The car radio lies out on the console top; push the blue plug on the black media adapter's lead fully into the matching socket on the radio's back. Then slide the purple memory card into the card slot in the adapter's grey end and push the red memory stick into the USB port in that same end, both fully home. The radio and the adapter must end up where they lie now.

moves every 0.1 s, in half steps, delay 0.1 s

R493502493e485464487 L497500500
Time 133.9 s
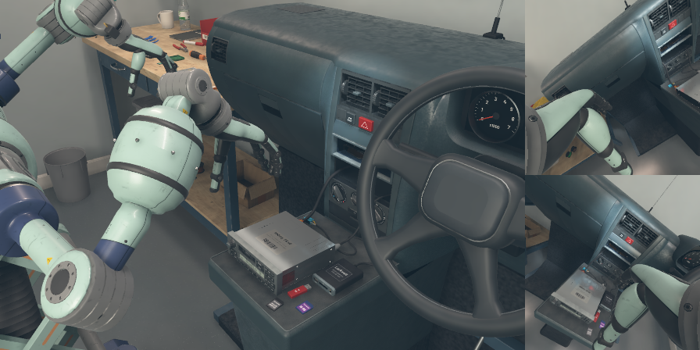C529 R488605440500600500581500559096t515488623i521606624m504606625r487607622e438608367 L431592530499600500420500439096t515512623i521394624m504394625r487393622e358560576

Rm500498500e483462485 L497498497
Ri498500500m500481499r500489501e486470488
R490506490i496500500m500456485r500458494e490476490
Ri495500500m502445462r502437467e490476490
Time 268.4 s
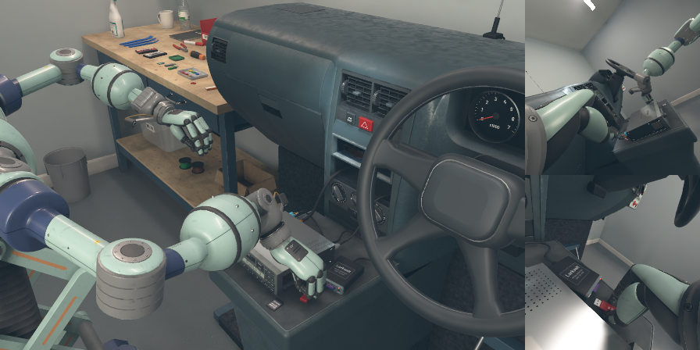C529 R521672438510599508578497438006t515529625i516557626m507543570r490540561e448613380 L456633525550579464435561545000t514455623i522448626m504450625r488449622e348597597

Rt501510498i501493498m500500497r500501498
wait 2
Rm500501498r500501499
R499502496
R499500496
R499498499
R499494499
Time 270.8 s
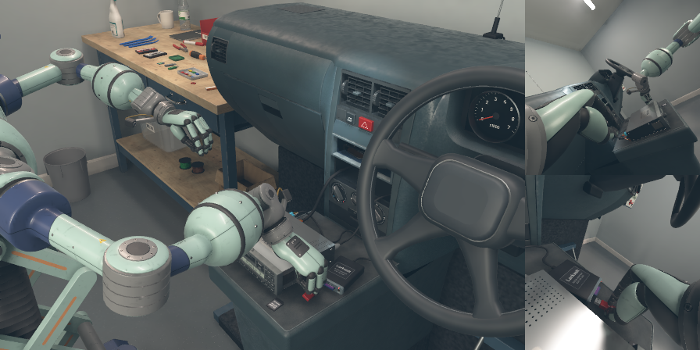C529 R522671439511599507575496434000t515535624i516555625m507544566r490542559e449614382 L456633525550579464435561545000t514455623i522448626m504450625r488449622e348597597

Rt501500500i500501500
Rt500499500
Rt500499500
Rt500499500i500501500
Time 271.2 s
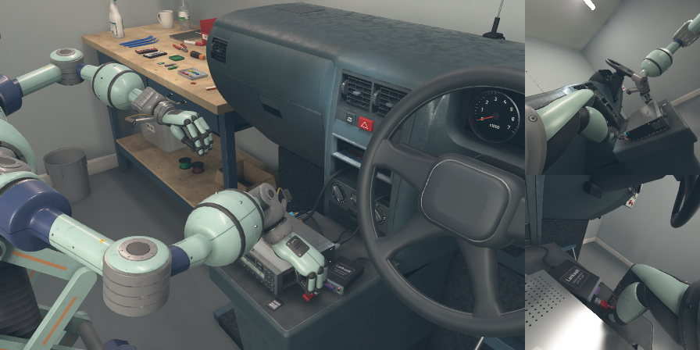C529 R522671439511599507575496434002t516533624i516556625m507544566r490542559e449614382 L456633525550579464435561545000t514455623i522448626m504450625r488449622e348596597

Rt500499500i500502500
R497498500497500497500t500499500
R497496500495500494500
R497496500496500493500i499503500m500500502r500499502
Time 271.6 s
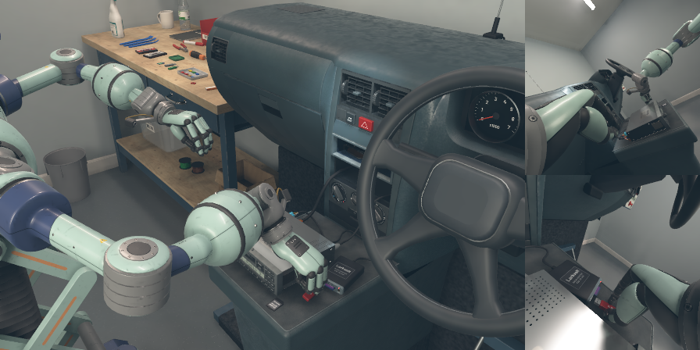C529 R522671439513599505575494434004t515532624i516557625m507544566r490542559e449614382 L456634525550579464435561545000t514455623i522448626m504450625r488449622e348597597

Rt500501500m500499505r500499504
Rr500499505
Rm499500505r500499504
Rm499500502
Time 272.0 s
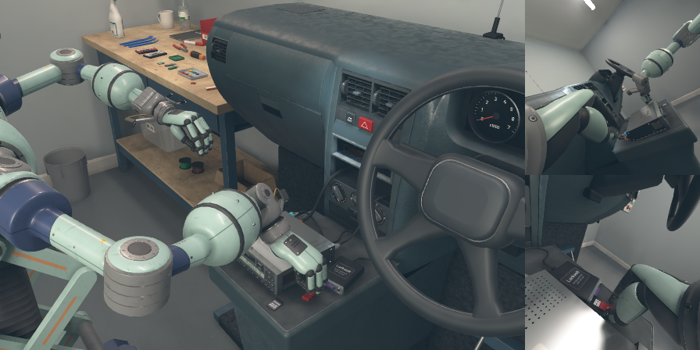C529 R522671439514599504575492434004t515533624i516560625m507543571r490541564e449614382 L456633525550579464435561545000t514455623i522448626m504450625r488449622e348597597

Rm500500502r500500502
Rm500500502
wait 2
R499500499
R500502500
R499504501
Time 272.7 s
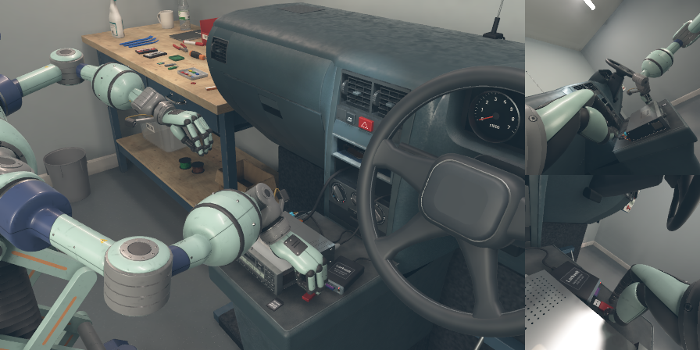C529 R522671439514599504575492434004t515533624i516560625m506544574r490540566e449614382 L456634525550579464435561545000t514455623i522448626m504450625r488449622e348597597

hold
R499502499
R499500499
Rt499500500
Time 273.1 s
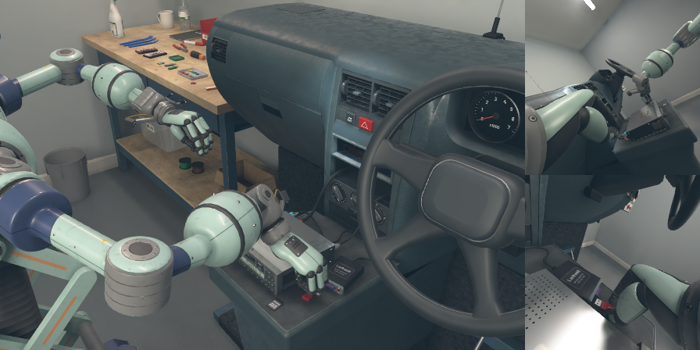C529 R522671439514599504575492434004t515533624i516560625m506544574r490540566e450614383 L456634525550579464435561545000t514455623i522448626m504450625r488449622e348597597

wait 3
Rt500499500i500497500
Ri501495500
hold
Ri500499500
Rt500505499i500496498m500500499r500500499
Rt501508498i501494497m500500497r500500497
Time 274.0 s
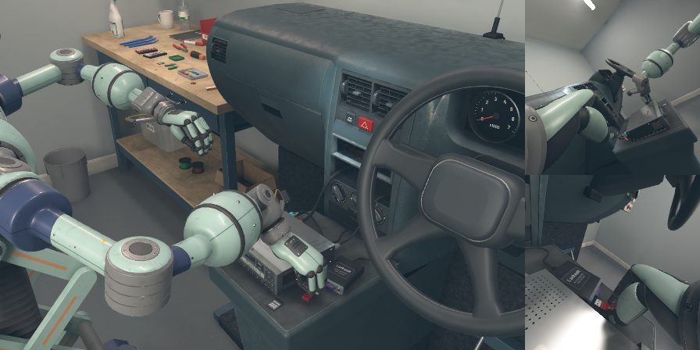C529 R522671439514599504575492434002t515533624i516557625m506544574r490540566e450614383 L456633525550579464435561545000t514455623i522448626m504450625r488449622e348597597

Rt501507499i501494498
Rm500500497r500500497
Rt500503499m500500497r500500497
R499502499m500500497
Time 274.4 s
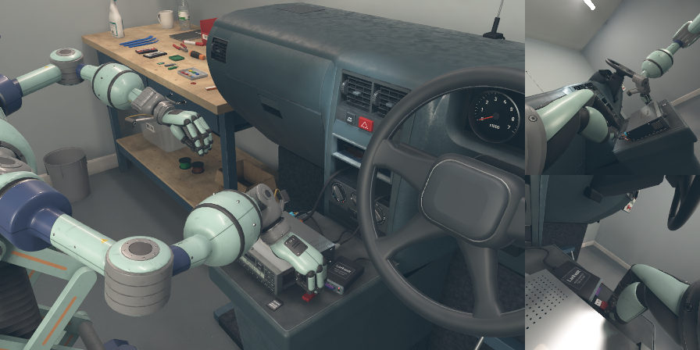C529 R522671439514599504575492434000t516538623i516554625m506544570r490541562e450614383 L456633525550579464435561545000t514455623i522448626m504450625r488449622e348597597

Rm500500497r500500497
Rm500500497
R499502499m500500497r500501498
Rm500500497r500501498
Rm500501498
hold
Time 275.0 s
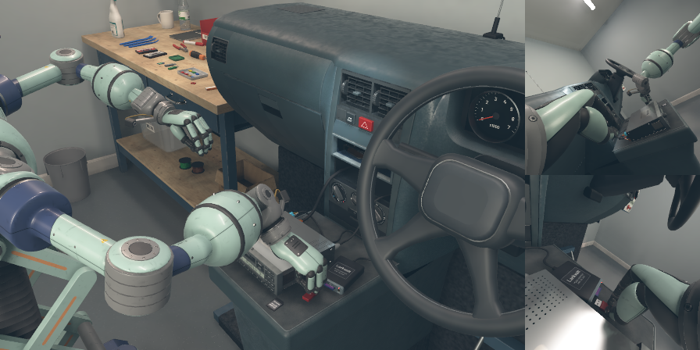C529 R522671439514599504575492434000t516538623i516554625m506545565r490542558e450614383 L456633525550579464435561545000t514455623i522448626m504450625r488449622e348597597

hold
Rt500506498i501493497m500500499r500501499
R500502497t501507498i502491497
Rm500500498
Rt500508498r500501499
Ri501491496
hold
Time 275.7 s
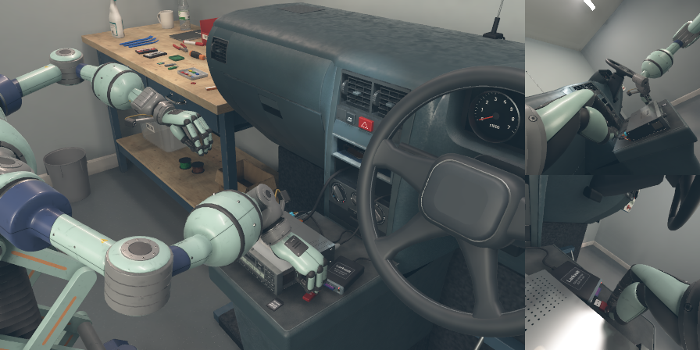C529 R522671439514599504575492434000t516538623i517553625m506545563r490543556e450614383 L456633525550579464435561545000t514455623i522448626m504450625r488449622e348597597

hold
R500504497500500503500t500506498i501493497
R500504497501500504500t500505498i501495498
R500504497503500503500t500504499
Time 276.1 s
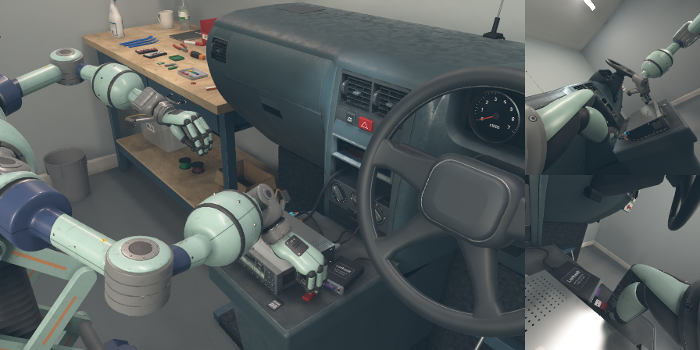C529 R522671439513599504575493434000t516537623i517553624m506545563r490543556e450614383 L456633525550579464435561545000t514455623i522448626m504450625r488449622e348597597

Rt500503499i500496499e511500517
Rt500502499i500497499m500500501
R499502499r500499501
R497500497
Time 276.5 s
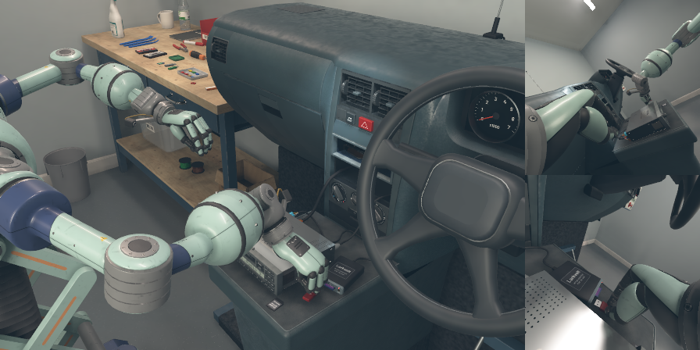C529 R523671439512599505575494434000t515537623i517553624m506545564r490543556e450613383 L456633525550579464435561545000t514455623i522448626m504450625r488449622e348597597

R497498497t500502500i500498499m500499501
R499496499r500500501
R499494499t500501500m500500501
R497492500m500500501
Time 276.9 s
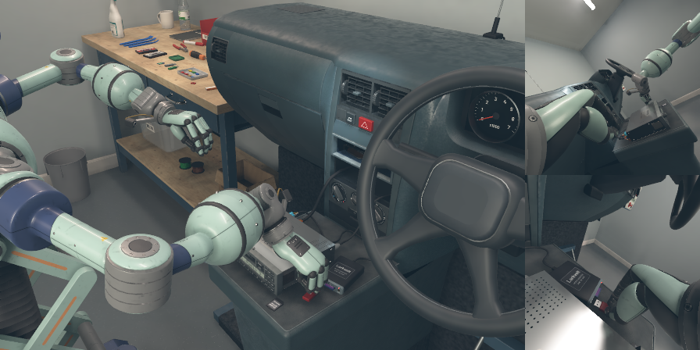C529 R523671439512599505575494434000t515537623i517553624m506544565r490542557e450613383 L456633525550579464435561545000t514455623i522448626m504450625r488449622e348596597

R496492501r500500501
R497492503m500500501
R498494504
Ri500499500
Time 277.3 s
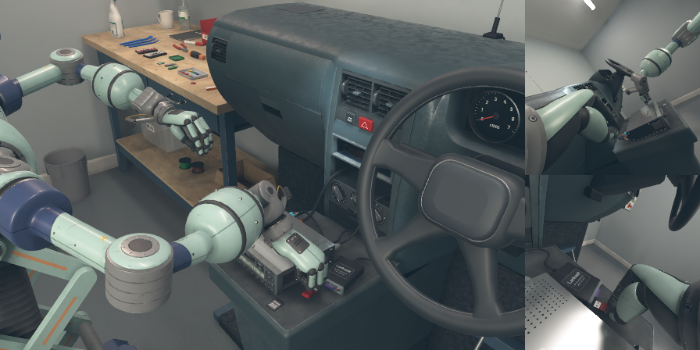C529 R522670440512599505575494434000t515537623i517552624m506544566r490542558e450613383 L456633525550579464435561545000t514455623i522448626m504450625r488449622e348596597

R499498501
hold
hold
Rr500499500
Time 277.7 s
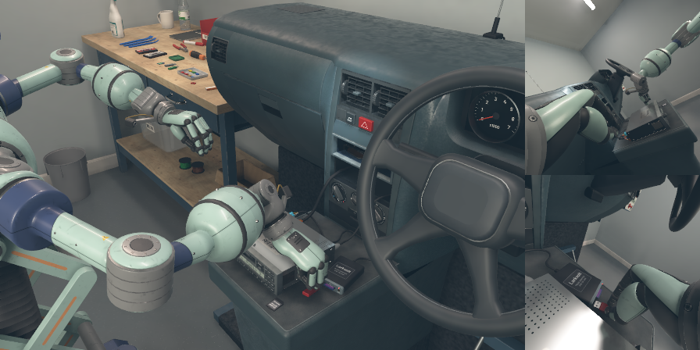C529 R523670440512599505575494434000t515537623i517552624m506544566r490543558e450613383 L456634525550579464435561545000t514455623i522448626m504450625r488449622e348597597

hold
hold
R499494496510502502500t500503499i500498499
R500490494517500503500m500500499r500501499
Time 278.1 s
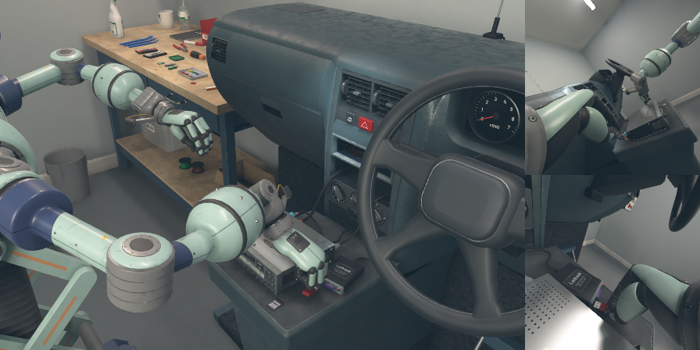C529 R523669440512599508575497434000t515537623i517552624m506544566r490542558e450613383 L456634525550579464435561545000t514455623i522448626m504450625r488449622e348597597

R502492496513500502500
R500496500
R499500501m500500499
hold
